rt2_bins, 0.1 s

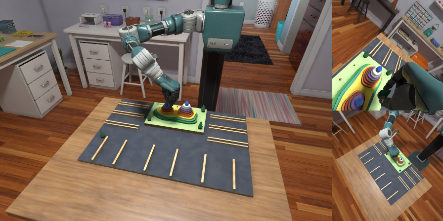R 514 -171 135, 1 5 -100, -1 100 5, 4, tips 15 32 125, 16 58 126, 7 44 66, -10 41 59, -22 40 54. Camera 1282 -31 667, -78 -17 -60, -21 98 0

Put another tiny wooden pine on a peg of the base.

0 116 135 128 128 128 133 255 128 128 128 128 128 128 128 128 128 128 128 128 128 128 128
